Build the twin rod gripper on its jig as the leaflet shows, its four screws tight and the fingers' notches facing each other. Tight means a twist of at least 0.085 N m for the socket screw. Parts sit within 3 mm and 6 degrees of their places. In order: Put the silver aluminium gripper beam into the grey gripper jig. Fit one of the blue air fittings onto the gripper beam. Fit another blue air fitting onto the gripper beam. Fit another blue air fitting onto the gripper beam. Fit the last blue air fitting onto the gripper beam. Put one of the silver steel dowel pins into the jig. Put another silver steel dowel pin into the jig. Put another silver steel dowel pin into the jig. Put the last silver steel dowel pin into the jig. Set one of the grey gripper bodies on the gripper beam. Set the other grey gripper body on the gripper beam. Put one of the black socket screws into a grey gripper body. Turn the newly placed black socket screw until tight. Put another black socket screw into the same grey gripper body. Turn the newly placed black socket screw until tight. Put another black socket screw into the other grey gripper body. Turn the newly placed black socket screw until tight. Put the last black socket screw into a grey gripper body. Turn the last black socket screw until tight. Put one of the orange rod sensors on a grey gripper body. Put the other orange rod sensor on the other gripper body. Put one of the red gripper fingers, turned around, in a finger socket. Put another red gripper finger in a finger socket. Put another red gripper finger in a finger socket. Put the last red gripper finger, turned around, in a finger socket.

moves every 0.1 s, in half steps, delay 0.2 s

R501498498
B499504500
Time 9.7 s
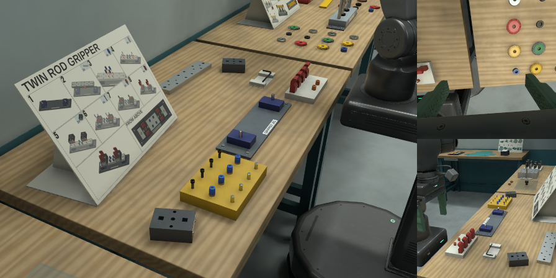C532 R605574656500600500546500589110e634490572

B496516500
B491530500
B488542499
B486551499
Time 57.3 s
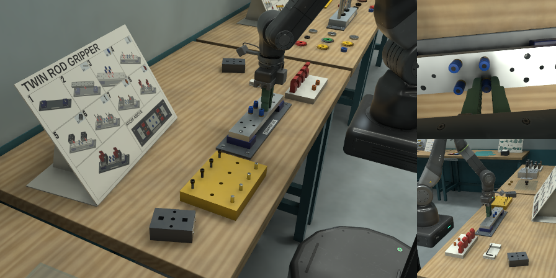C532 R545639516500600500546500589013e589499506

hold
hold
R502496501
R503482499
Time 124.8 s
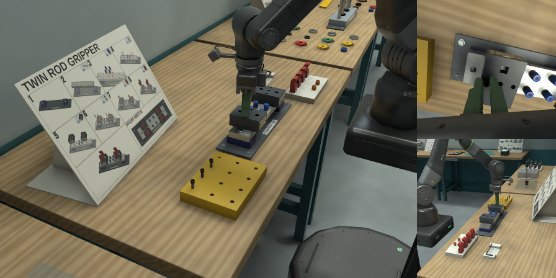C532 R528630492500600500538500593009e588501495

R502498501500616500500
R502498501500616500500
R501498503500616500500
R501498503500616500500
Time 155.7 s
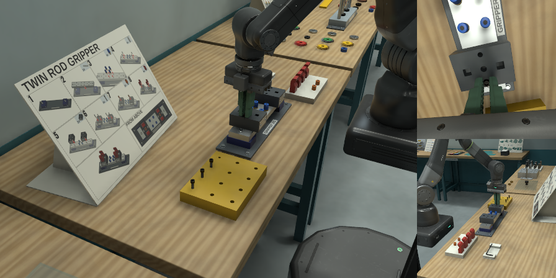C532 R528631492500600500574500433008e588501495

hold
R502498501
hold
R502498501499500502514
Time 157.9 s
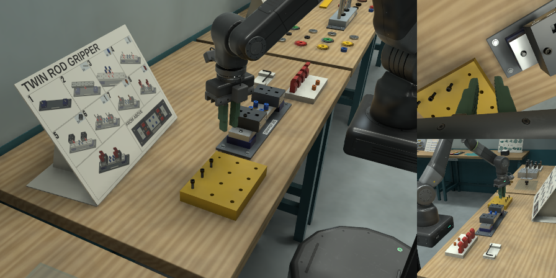C532 R514629468500600500564500577022e581508483

R475516455500394500500
R477520456500398500500
R483522464500414500500
R488526475499434502500
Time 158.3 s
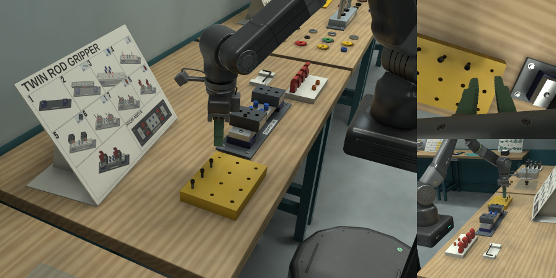C532 R509632459500600500498500600022e577512478

R492528487499464502500
R499530497500488500500
R502518501
hold
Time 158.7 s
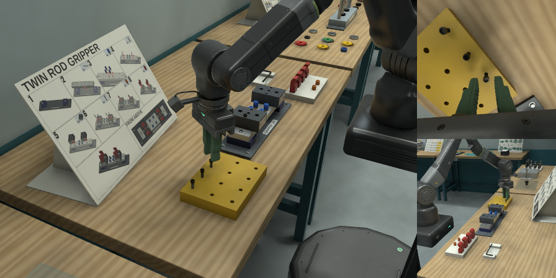C532 R506639453500600500449500586022e572519473

hold
R502498501499502502478
hold
R502500501500500500500
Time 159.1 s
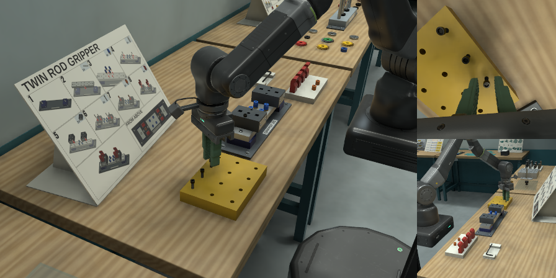C532 R506640453500600500449500586022e572519473

hold
hold
hold
R503494503
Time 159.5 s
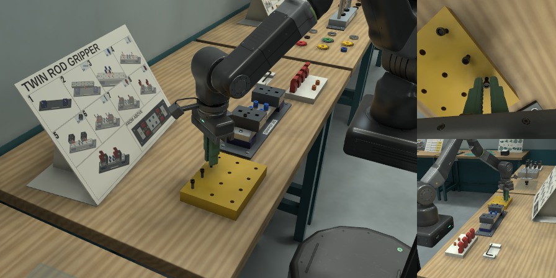C532 R506640453500600500449500586009e571519473

R503478503
R503458503500496500500
R507448511500484500500
R513446524500466500500
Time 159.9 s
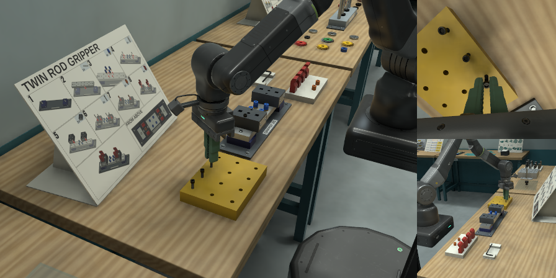C532 R506636453500600500448500586009e573517474

R527448545500434500500
R536452561500406500500
R540458569500394500500
R541464571500390500500
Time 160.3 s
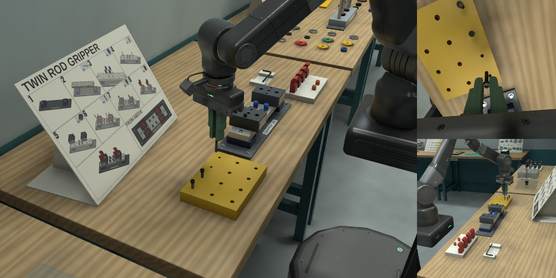C532 R510626460499600500420500560009e579511479

R541468571502388501500
R541472571502388501500
R541474571503390499500
R541476571503390499500
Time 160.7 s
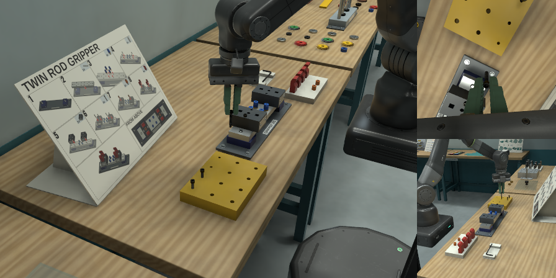C532 R520618478499600499405499470009e591500491

R541480571500390500500
R539486571500392500500
R535494563500402500500
R530502553500418500500
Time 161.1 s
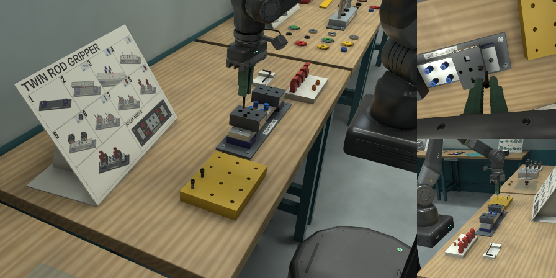C532 R528614493500600499458499409009e599495499

R520514533502446501500
R509522516502474501500
R504516506500490500500
hold
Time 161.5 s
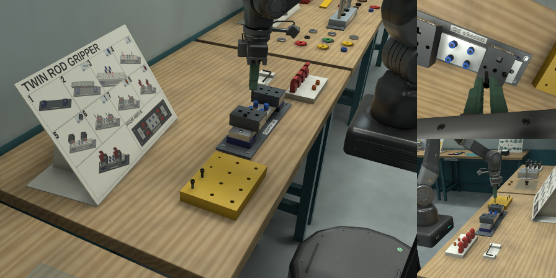C532 R533616501500600500500500400009e601495502

hold
hold
R502506501
R499514502
R499516502
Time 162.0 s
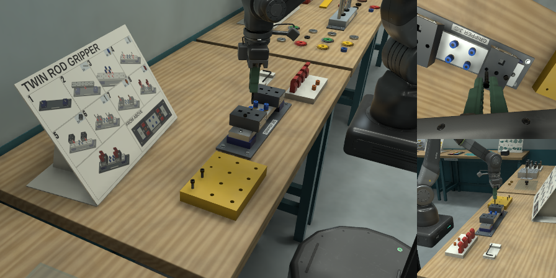C532 R533617501500600500502500400009e600495502

R502514501
R502510501
R502506501
R502504501
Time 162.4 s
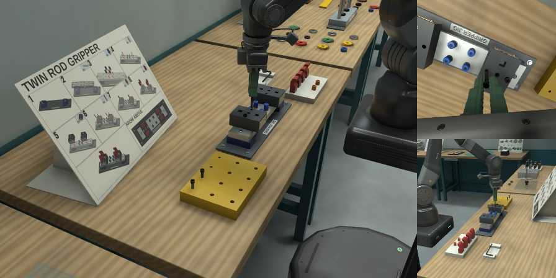C532 R533621501500600500502500400009e597496501

R502504501
R502506501
R502506501
hold
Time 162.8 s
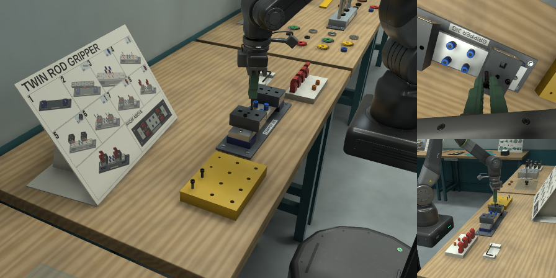C532 R533622501500600500502500400009e596496501

hold
hold
R501512503
R501524503
R502528501
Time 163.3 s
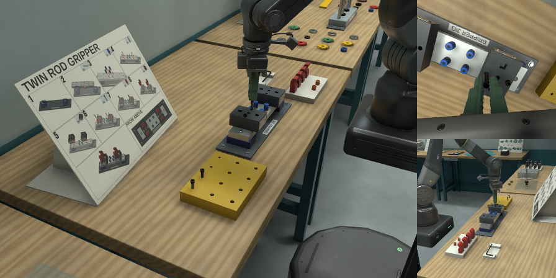C532 R533623501500600500502500400009e595497501

R502524501
R502518501
R504510501
R502504501
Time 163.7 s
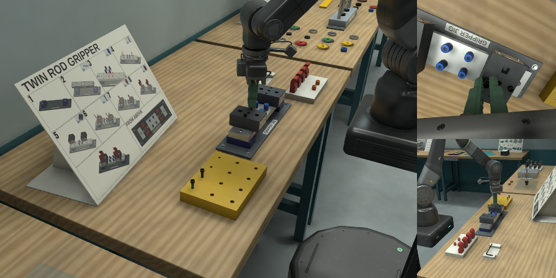C532 R533629501500600500502500400009e591499500

R502502501
hold
R501502503500508500500
R501502503500550500500
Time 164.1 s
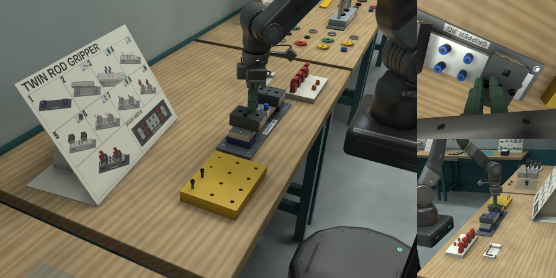C532 R533630501500600500502500400009e591499500

R502502501500594500500
R502502501500612500500
R501502503500616500500
R501502503500618500500
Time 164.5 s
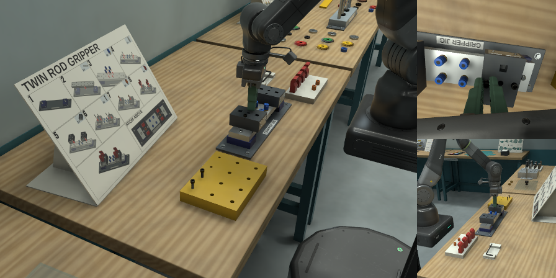C532 R533630501500600500455500411009e591499500

R501502503500618500500
R501502503500618500500
R501502503500618500500
R501502503498618499500
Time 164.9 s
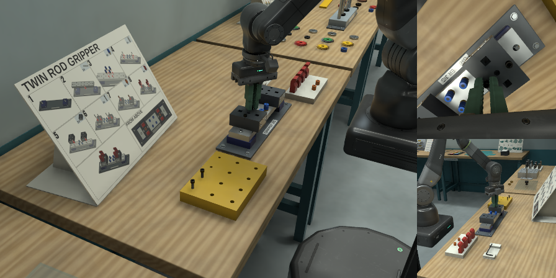C532 R533630501500600500402500479009e591499499

R503502503498618499500
R503502503500618500500
R503502503501616498500
R504502501501616498500
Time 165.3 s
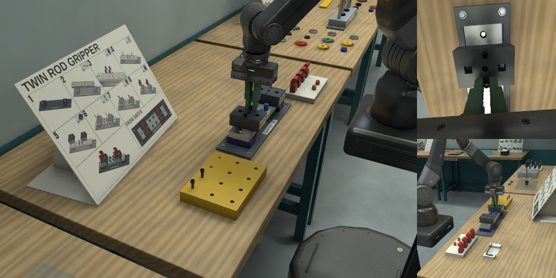C532 R533630501499600499423500563009e591499500

R504502501501618498500
R504500501498618499500
R504500501500618500500
R504500501500616500500
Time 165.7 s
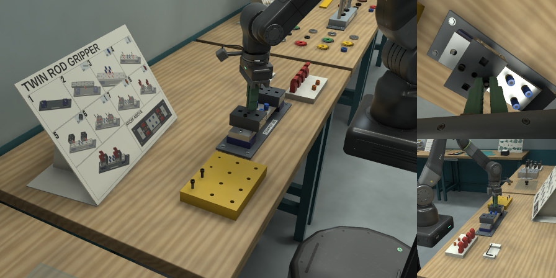C532 R533630501500600500489500599009e590499499

R504500501498616499500
R504500501498616499500
R502500501500616500500
R502500501500616500500
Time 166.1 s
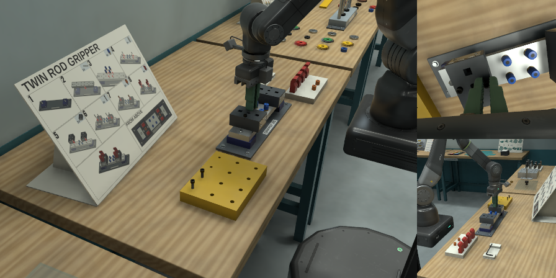C532 R533630501500600500578500562009e590499500

R502500501500616500500
R502500501500618500500
R502500501500616500500
R502500501498616499500
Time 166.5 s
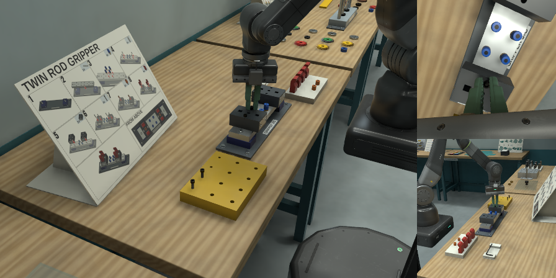C532 R533630501500600500597500478009e590499499

R502500501500608500500
R502500501500566500500
R502500501500522500500
hold
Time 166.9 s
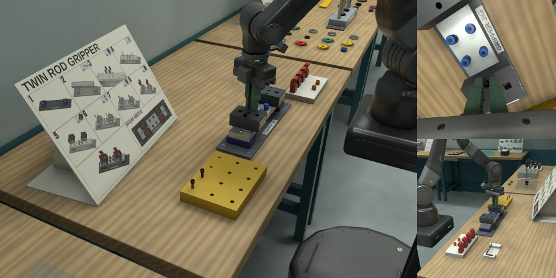C532 R533630501500600500551500414009e590499500

hold
R502500501499500502510
R502500501499500502507
R502500501500500500500
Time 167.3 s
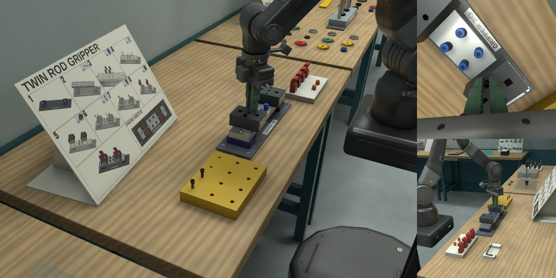C532 R533630501500600500547500412009e590499500

hold
R502498501500492500500
R502498501500450500500
R501498503500406500500
